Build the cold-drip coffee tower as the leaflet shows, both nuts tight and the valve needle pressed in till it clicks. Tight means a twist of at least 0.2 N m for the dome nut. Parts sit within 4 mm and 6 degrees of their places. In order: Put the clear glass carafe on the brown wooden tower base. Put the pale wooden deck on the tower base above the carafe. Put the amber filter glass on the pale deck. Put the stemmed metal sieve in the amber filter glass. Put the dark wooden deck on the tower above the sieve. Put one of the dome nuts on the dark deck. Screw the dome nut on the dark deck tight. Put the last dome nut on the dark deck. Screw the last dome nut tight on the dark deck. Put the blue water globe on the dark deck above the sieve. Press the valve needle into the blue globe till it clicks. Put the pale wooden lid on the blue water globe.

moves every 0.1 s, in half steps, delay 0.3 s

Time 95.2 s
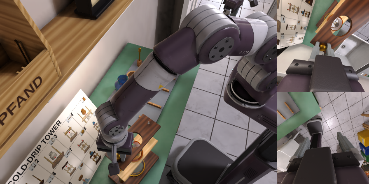C552 R611657486500600500568500574094e633540457 L485666318500600500597500476025e533563337

hold
hold
hold
L506498498500454500514
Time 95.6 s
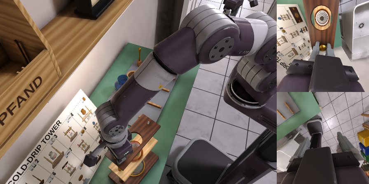C552 R611657486500600500568500574094e633540457 L485666318500600500561500420025e533563337

L506500498500408500510
L502498499498392501500
L501498502500394500500
L501496502500392500500
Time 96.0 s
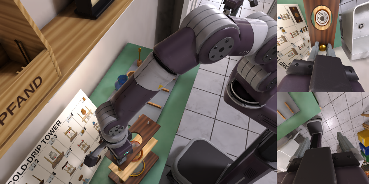C552 R611657486500600500568500574094e633540457 L485666317501600500570500429039e533563337

L503496500500394500500
L503496500500394500500
L503498500500392500500
L503498500500394500500
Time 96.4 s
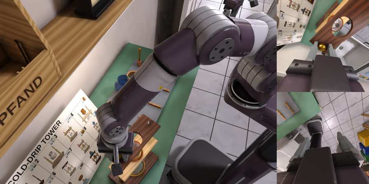C552 R611657486500600500568500574094e633540457 L485666317500600500600500504035e533563337

L503498500500394500500
L503498500500392500500
L503498500500394500500
L503498500500394500500
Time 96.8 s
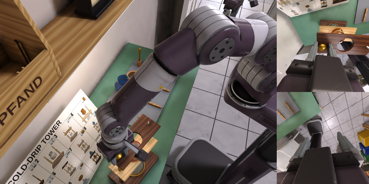C552 R611657486500600500568500574094e633540457 L485666317500600500566500575035e533563337

L504498502500392500500
L504498502500392500500
L503496500500392500500
L503496500500394500500
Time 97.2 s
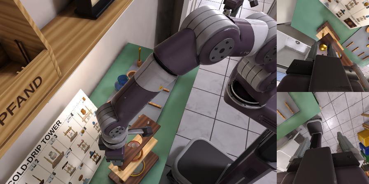C552 R611657486500600500568500574094e633540457 L485666317500600500489500599035e533563337

L503498500500394500500
L503498500500394500500
L503498500498394501500
L503498500498392501500
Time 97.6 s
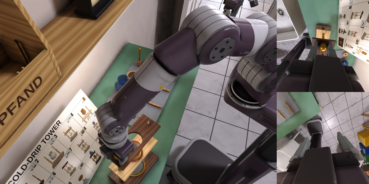C552 R611657486500600500568500574094e633540457 L485666317500600500420500559035e533563337

L503498500501392502500
L503498500501394502500
L503498500500394500500
L504496502500394500500
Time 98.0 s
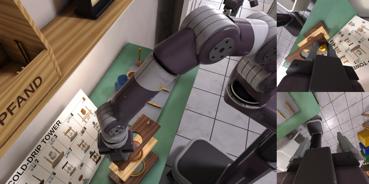C552 R611657486500600500568500574094e633540457 L485666317500600500402500481035e533563337

L503496500500394500500
L503498500500394500500
L503498500498400501500
L503498500498440501500
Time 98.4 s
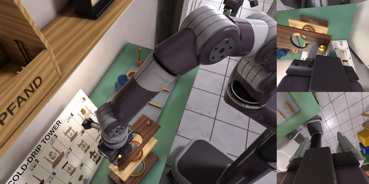C552 R611657486500600500568500574094e633540457 L485666317500600500447500415035e533563337

L504496499500480500500
hold
L503498500
hold
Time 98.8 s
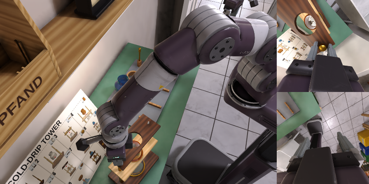C552 R611657486500600500568500574094e633540457 L485666317500600500511500401035e533563337

hold
L504496502500546500481
L504496502500590500500
L503498500500606500500
L504498502500606500500
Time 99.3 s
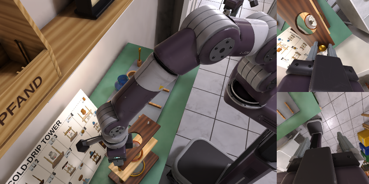C552 R611657486500600500568500574094e633540457 L485666317500600500512500401035e533563337

L504498502500608500500
L504498502500608500500
L504498502500606500500
L505498503500606500500
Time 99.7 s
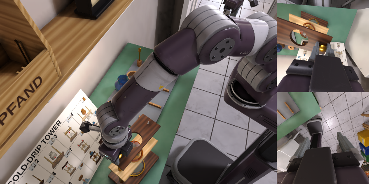C552 R611657486500600500568500574094e633540457 L485666317500600500450500413025e533563337

L505498503500608500500
L505498503500606500500
L507498502500606500500
L508498504502606499500
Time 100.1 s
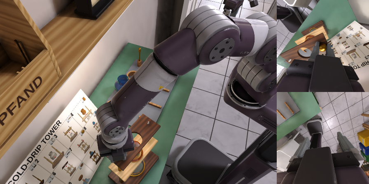C552 R611657486500600500568500574094e633540457 L485666317500600500401500488025e534563337

L508498504502606499500
L510498503502606499500
L510498503500608500500
L510498503499608498500
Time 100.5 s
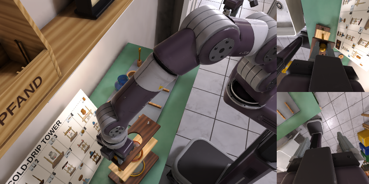C552 R611657486500600500568500574094e633540457 L484666317499600500424500565025e534563337

L510498503499606498500
L508498501500606497500
L510498500500608497500
L508498501500608500500
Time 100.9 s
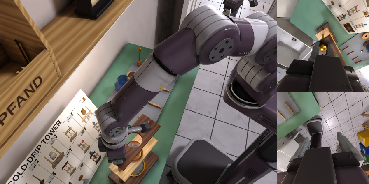C552 R611657486500600500568500574094e633540457 L484666317499600500485500599025e534563337

L508498501500606500500
L507498499500606500500
L507498499499606498500
L507498499499606498500
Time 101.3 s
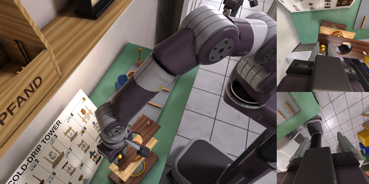C552 R611657486500600500568500574094e633540457 L484666317500600500570500571025e533563337

L507500499500606500500
L506500498500606500500
L504500499500608500500
L504500499500600500500
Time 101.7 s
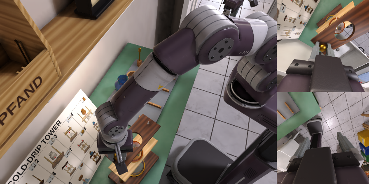C552 R611657486500600500568500574094e633540457 L485666318500600500600500497025e533563337

L504500499500560500500
L504500499500520500500
hold
hold
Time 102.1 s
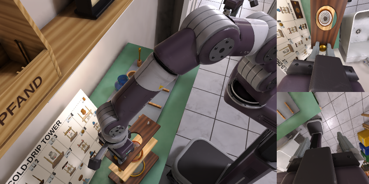C552 R611657486500600500568500574094e633540457 L485666317500600500567500426025e533563337

L503500500500454500515
L502498499500408500510
L502498499500392500500
L503498500500392500500
